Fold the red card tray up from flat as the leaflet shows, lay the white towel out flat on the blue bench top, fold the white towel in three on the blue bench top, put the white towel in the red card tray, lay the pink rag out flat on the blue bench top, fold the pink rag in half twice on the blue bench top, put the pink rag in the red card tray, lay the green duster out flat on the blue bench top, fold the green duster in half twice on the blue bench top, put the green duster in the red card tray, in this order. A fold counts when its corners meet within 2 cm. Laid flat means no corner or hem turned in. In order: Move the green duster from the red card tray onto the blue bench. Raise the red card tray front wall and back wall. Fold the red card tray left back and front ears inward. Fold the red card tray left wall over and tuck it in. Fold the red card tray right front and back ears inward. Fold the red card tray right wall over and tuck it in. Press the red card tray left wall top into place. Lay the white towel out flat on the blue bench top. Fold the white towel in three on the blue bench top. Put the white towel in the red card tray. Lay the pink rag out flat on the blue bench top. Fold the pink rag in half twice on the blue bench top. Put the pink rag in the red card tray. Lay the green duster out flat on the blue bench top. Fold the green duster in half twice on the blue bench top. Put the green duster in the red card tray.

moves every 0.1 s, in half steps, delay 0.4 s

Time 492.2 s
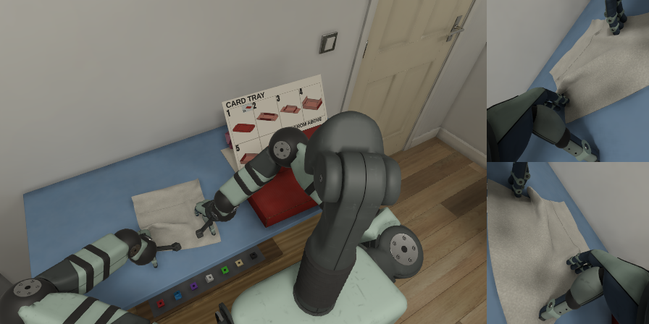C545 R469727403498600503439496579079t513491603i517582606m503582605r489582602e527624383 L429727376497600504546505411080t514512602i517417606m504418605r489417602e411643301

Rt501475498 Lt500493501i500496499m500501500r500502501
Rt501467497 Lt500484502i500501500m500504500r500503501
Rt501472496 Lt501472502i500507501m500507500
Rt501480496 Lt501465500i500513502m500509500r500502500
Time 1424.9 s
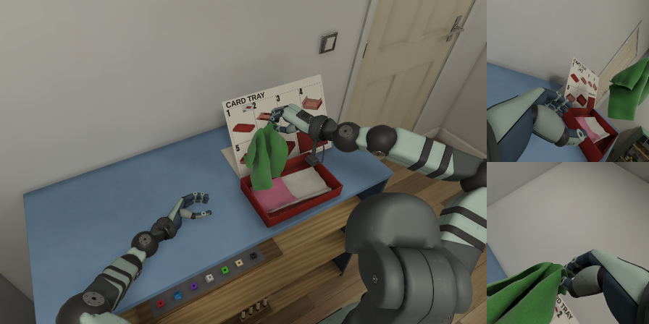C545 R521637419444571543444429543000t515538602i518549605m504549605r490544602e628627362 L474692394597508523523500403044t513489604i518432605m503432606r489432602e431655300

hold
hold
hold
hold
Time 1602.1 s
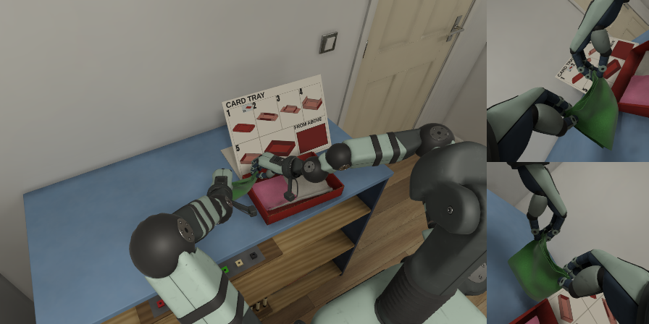C545 R517683420461588526426453549000t514537602i518550605m503548605r489544602e626632404 L494683409500589547501547411000t514464602i517452605m503452604r490457602e482605315

B509442497
B508448497
B507453497
B506460498
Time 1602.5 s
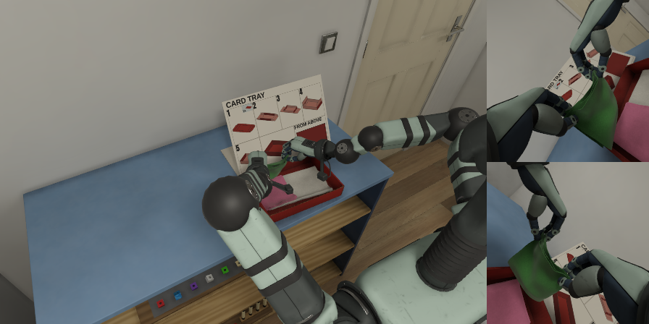C545 R542683439461588527427453550000t514537602i518550605m503548605r489544602e650632420 L520683427500589546500546411000t514464602i517452605m503452604r490457602e505605334

B505468499
B503477498
B502486499
hold
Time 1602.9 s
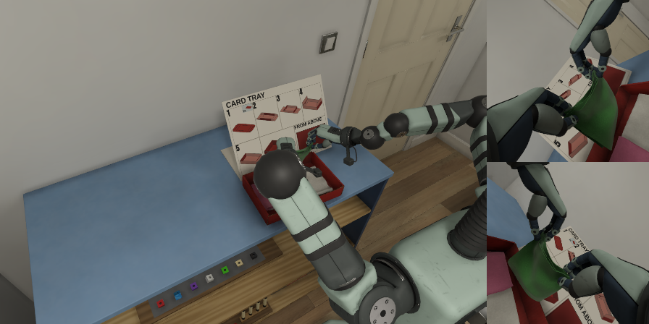C545 R562683453461588527427453550000t514537602i518550605m503548605r489544602e668632432 L539683441500589546499546411000t514464602i517452605m503452604r490457602e523605347

hold
hold
hold
hold
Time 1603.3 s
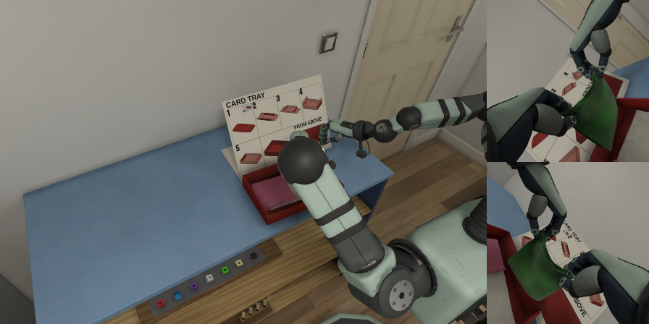C545 R569683458461588527428453550000t514537602i518550605m503548605r489544602e674632436 L547683447500589546499546411000t514464602i517452605m503452604r490457602e528605351

hold
hold
hold
hold
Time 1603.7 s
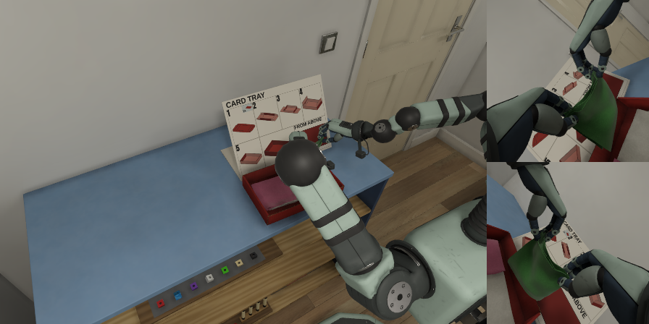C545 R568683457462588527427453550000t514537602i518550605m503548605r489544602e674632436 L546683446501589546499546411000t514464602i517452605m503452604r490457602e528605351

hold
hold
hold
hold
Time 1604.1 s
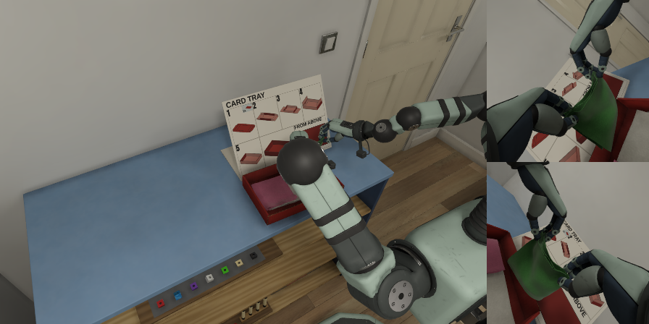C545 R569683458462588527428453550000t514537602i518550605m503548605r489544602e674632436 L546683446501589546499546411000t514464602i517452605m503452604r490457602e528605351

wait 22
R493518504497504495500 L490520511502502500500
R486538510494506491500 L481540523506504500500
R482548511492504492500 L477550524
R485548508494502493500 L480548519504500499500
R493538504497500495500 L490536511504500499500
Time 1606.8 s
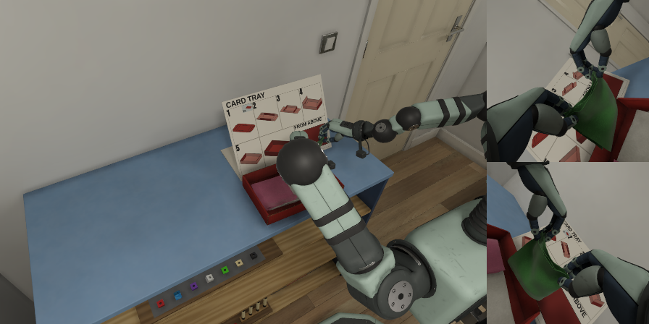C545 R568684458463589527427455552000t514537602i518550605m503548605r489544602e672632436 L546684447501588547499547412000t514464602i517452605m503452604r490457602e527607352

R500528500497500497500 L497526503
R503514497 L500514498
R501504498
hold
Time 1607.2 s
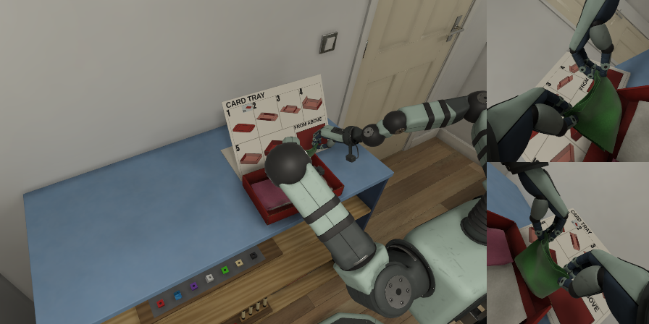C545 R565695460469592523426461555000t514537602i518550605m503548605r489544602e666635437 L541695452502587550498550413000t514464602i517452605m503452604r490457602e523616359

hold
hold
hold
L502496500
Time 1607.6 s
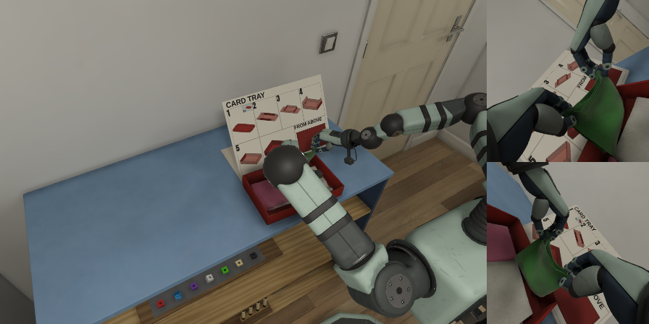C545 R565697460469593522426462555000t514537602i518550605m503548605r489544602e665636438 L541697452502587550498550413000t514464602i517452605m503452604r490457602e523617360

R501496498
hold
hold
hold
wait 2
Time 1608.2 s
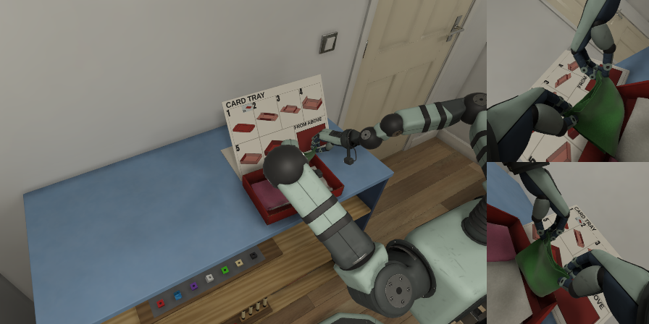C545 R565697460469593522426462555000t514537602i518550605m503548605r489544602e665636438 L541696453502587550498550413000t514464602i517452605m503452604r490457602e523617360

R501508498 L503508495
R503516495502500501500 L504518491
R506520490505500505500 L507520486
R509520485506500507500 L511520479
R512520481504500507500 L514520472
R513520476506500507500e514530507 L516520467
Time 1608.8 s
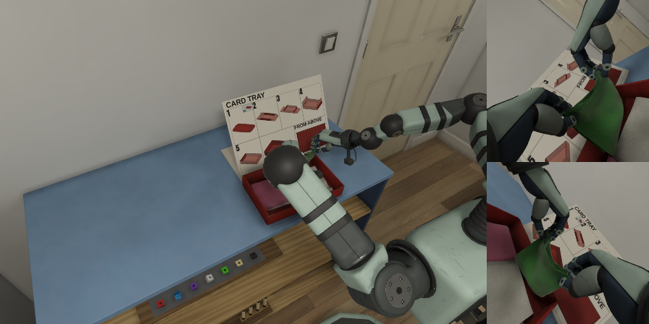C545 R565698460469592523426461555000t514537602i518550605m503548605r489544602e665637438 L542698452502587550498550413000t514464602i517452605m503452604r490457602e523618360

R516524473503500505500 L518524465498500500500
R518524475 L516524467496500501500
R512516483 L509516479
L504504491
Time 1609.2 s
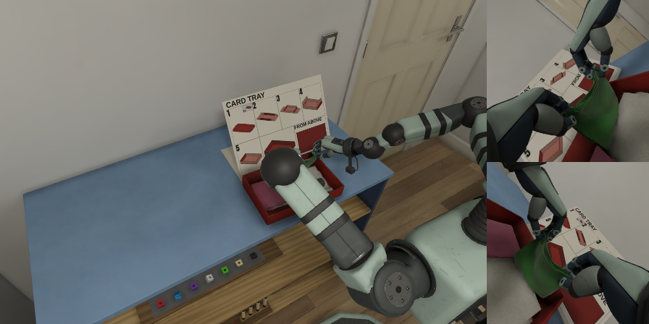C545 R567703456464590527428456553000t514537602i518550605m503548605r489544602e668642439 L544703447501587550498550413000t514464602i517452605m503452604r490457602e521620361

hold
hold
R501498498
hold
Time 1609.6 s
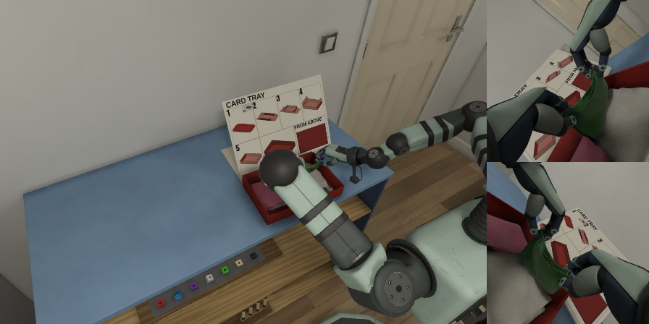C545 R569706453463589527429455553000t514537602i518550605m503548605r489544602e670644440 L546707442501588548498548412000t514464602i517452605m503452604r490457602e521621361

R504502491500500498500 L504504491498500500500
R509512477496500493500 L513514478492500500500
R511522468491500488500 L519520468485500500500
R510526467488500484500 L521524468480500501500
R510528473487500483500 L518526473478500501500
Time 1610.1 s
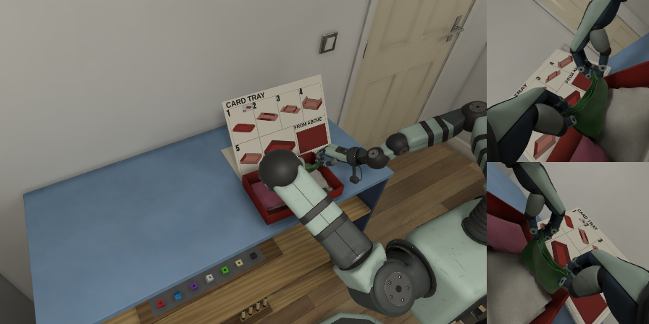C545 R570707453464589527429455554000t514537602i518550605m503548605r489544602e670644440 L546707442501588548498548412000t514464602i517452605m503452604r490457602e521621361

R507528480487500483500 L515528478477500500500
R505522486490500486500 L509524485480500501500
R502516491494500491500 L504516493488500501500
R503512495497500495500 L503512495492500500500
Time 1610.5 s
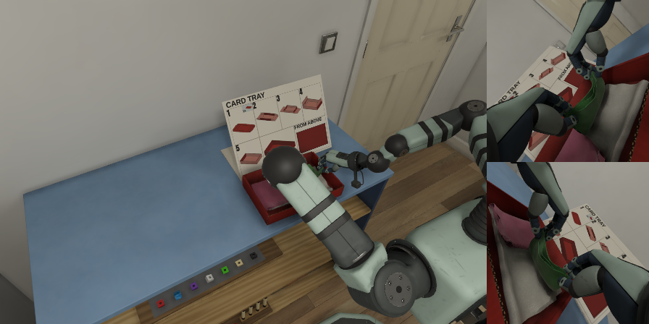C545 R572712447472594520425466556000t514537602i518550605m503548605r489544602e665643439 L550712436501593537497537407000t514464602i517452605m503452604r490457602e525618363

R501510496497500495500 L503510495492500500500
R501508496497500495500 L503508497
hold
hold
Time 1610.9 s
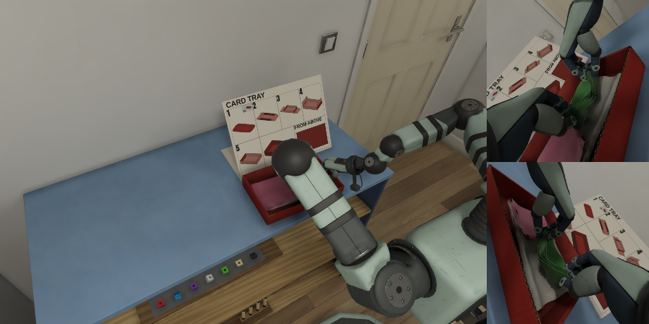C545 R573717444481597514422476558000t514537602i518550605m503548605r489544602e662642439 L552717433501597525498525403000t514464602i517452605m503452604r490457602e528617365

L500498498
hold
hold
hold
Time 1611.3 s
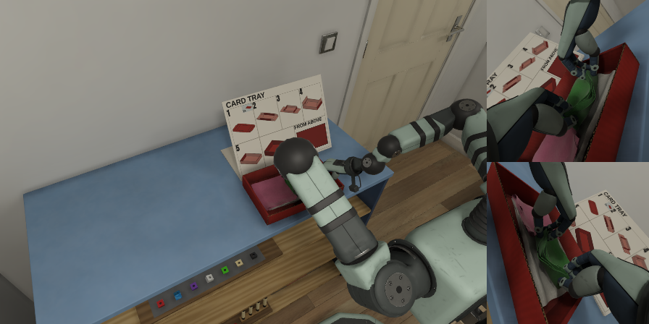C545 R573719444484598512422480559000t514537602i518550605m503548605r489544602e661642439 L552719433501597523497523403000t514464602i517452605m503452604r490457602e529618366

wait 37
R505502488 L505502488498500500500
R509504479 L509504479496500501500t501487495
R508504483500500498500t500508497i499491498m500497499r500501500 L508502482494502500500t500491497i500509497m500503499r500499500
R504502493497500497500t499498501i499497500m500501500r500505500 L504498491494502500500t499501500i500502499m501500500r500495500
R501500498497500495500t499491502i499502500m500504500r500508500 L499498496494502500500t499508502i500497500m500497501r500492500
R501498498497500495500i499501500m500503501r500506500 L499498496492502500500i500498500m500499501r500494500
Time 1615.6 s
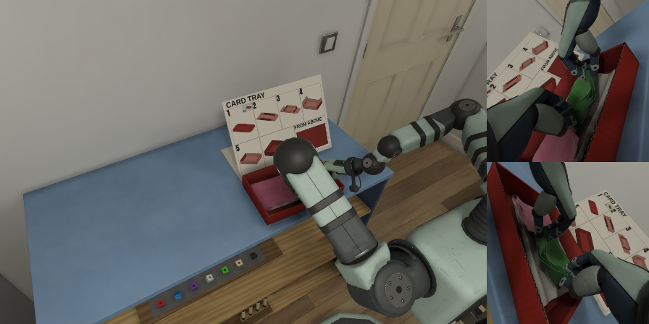C545 R574719442484598512422480559000t514537602i518550605m503548605r489544602e661642439 L552719431500598522497522402000t514464602i517452605m503452604r490457602e529617366

R503498497496500493500t500490501i500505499m500505500r500506500 L499496494492504502500t499511502i500494500m500495500r500493500
R507496494494500493500t500496501i500502500m500501500r500502500 L502496493492504502500t500504501i500498500m500499500r500498500
R507496494494500493500t500495500i500504500m500504500r500504500 L502498493492504500500t500505500i500496500m500496500r500495500
R505496495494500493500t500499500i500502500m500502500r500502500 L500498494492504500500t500501500i500499500m500499500r500499500
